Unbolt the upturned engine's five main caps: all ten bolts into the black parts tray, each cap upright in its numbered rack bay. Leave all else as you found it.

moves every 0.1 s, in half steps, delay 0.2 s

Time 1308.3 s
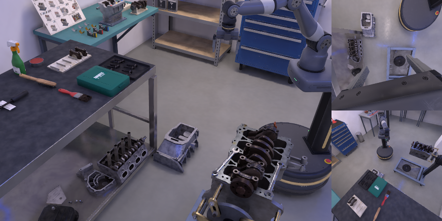C536 R584695639500600500599500483110e665630663

B471567487
B472566487
B471566487
B472563487
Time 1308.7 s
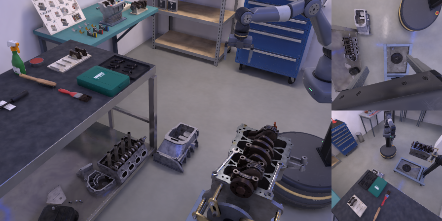C536 R596695616500600500598500479110e678630637

B473561488
B474559489
B475558489
B476555489
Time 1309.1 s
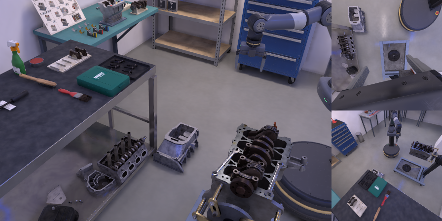C536 R606695595500600500597500476110e689630613

B477554489
B478550490
B479547491
B480544491
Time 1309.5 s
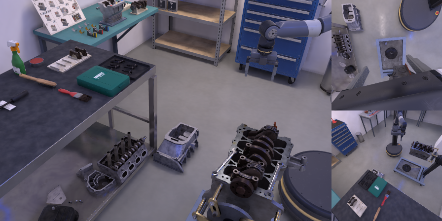C536 R614695576500600500596500473110e697630592

B482542492
B484538493
B484536493
B486532494
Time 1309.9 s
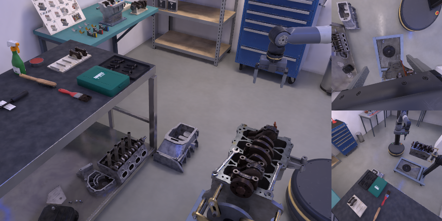C536 R620695562500600500595500470110e703630575

B487529494
B489525495
B490522495
B492518496
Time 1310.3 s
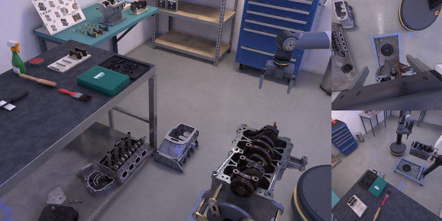C536 R624695550500600500595500468110e708630563

B494514497
B495511498
B496507499
B498503500
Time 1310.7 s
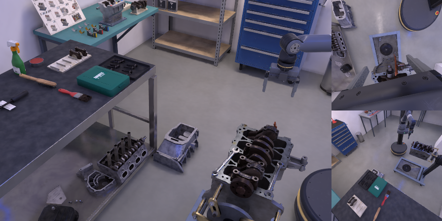C536 R626695546500600500595500468110e710630557

hold
hold
hold
hold
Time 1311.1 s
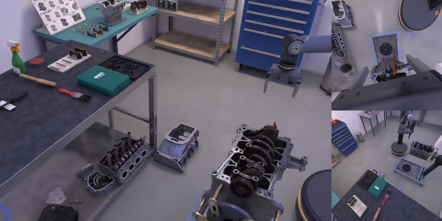C536 R626695545500600500595500468110e710630556

B500502500
B500510498
B501523494
B501537490
B501549488
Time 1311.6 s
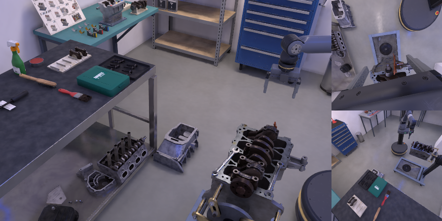C536 R625695541500600499594500467110e709630552

B501557487
B502560486
B502559485
B502553487
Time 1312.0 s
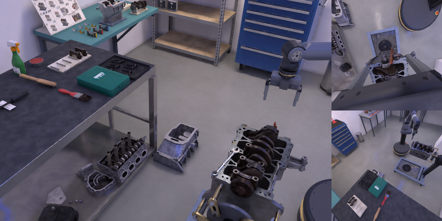C536 R620695523500600500593500463110e705630532

B501546488
B501534492
B501521495
B501510498
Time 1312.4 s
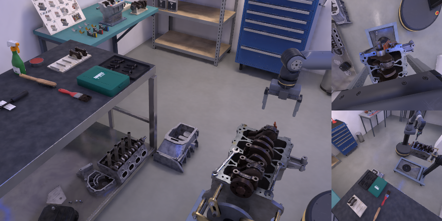C536 R616695511500600500592500460110e701630515

B503512497
B506524495
B510538492
B513548491
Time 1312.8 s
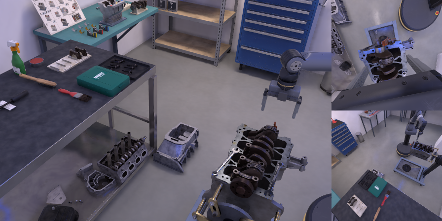C536 R614695508500600499591500459110e698630510

B515554489
B516556489
B515553489
B513547490
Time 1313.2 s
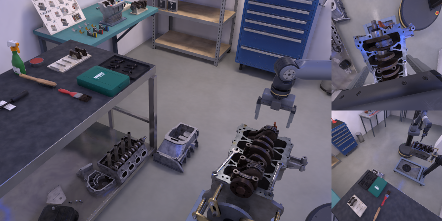C536 R601695489500600500590500456110e687630492

B510536493
B507524495
B503510498
hold
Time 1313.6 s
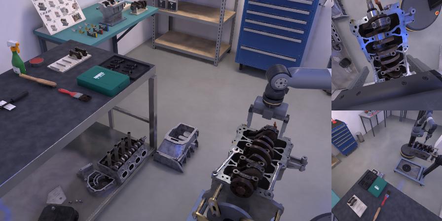C536 R593695480500600500589500454110e678630479

hold
hold
R500502500
R501512504
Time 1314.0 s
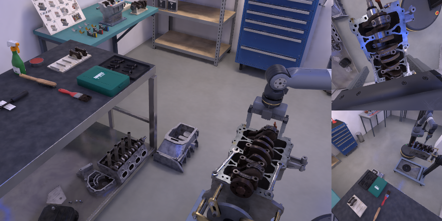C536 R594695481500600500589500454110e678630479

R501526506
R499546506
R499558506500498500500
R499552504
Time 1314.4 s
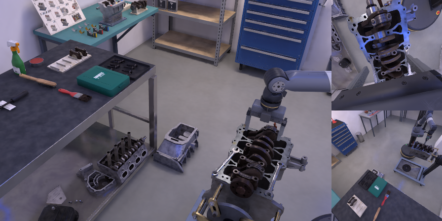C536 R593701481500600500589500454110e677631479

R502536500
R502516500
hold
hold
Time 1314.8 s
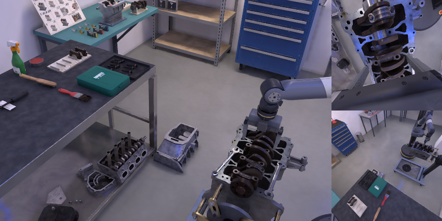C536 R593710482500600500589500455110e675633479

hold
R502506500
R500514502
R500522500
R500528500
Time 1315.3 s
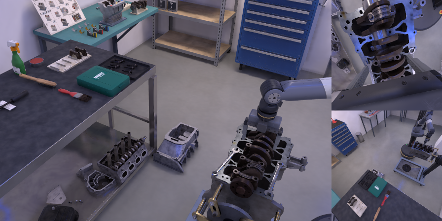C536 R593711482500600500589500455110e675634479

R502532500
R504532501
R504526501
R502518500
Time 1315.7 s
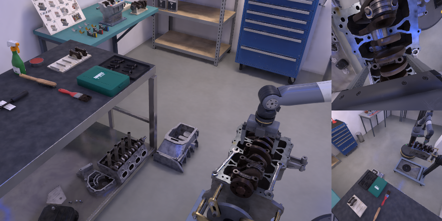C536 R592717482500600500589500455110e673635479

hold
hold
R504498501
hold
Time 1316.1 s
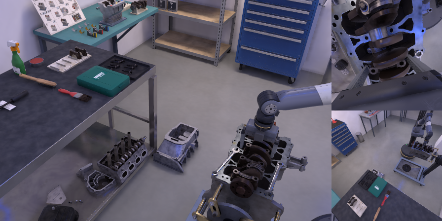C536 R592721482500600500589500455110e673636479

hold
hold
R502498502500500500460
R502498502500500500460
R504498501500500500460
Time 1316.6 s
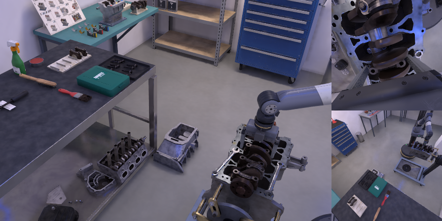C536 R592721482500600500589500455103e673636479

R502498500500500500460
R502498500500500500490
R502498500500500500490
R504498501500500500490
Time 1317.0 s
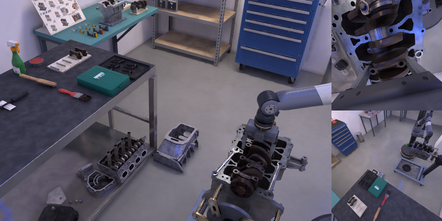C536 R592721482500600500589500455095e673636479

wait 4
R502496502
R500494502
R500490502
R502486502
R502482500
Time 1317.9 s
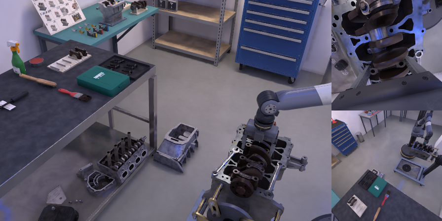C536 R592721482501600500589499455095e673637479

R502482500
R502480500
R502480500
R502482500
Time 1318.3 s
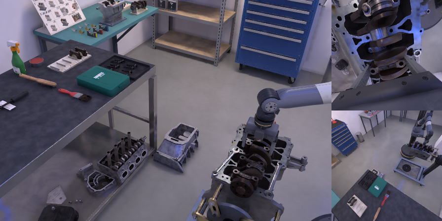C536 R592718482500600500589500455095e673636479

hold
hold
hold
R504490503
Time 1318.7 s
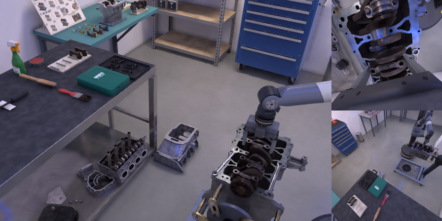C536 R592716482500600500589500455095e674635479

R504482503
R502470500
R502464500
R502462500
R502464502
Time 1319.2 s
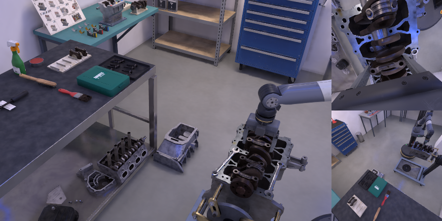C536 R592712482500600500589500455095e675634479

R502464502
R502464500
R504464501
R504464501
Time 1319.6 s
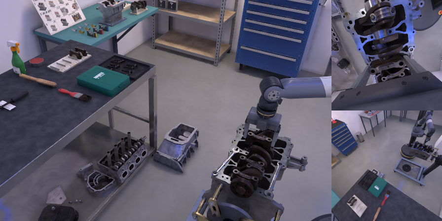C536 R592705482500600500589500455095e675633479

R504464503
R502464502
R502470500
R502478500
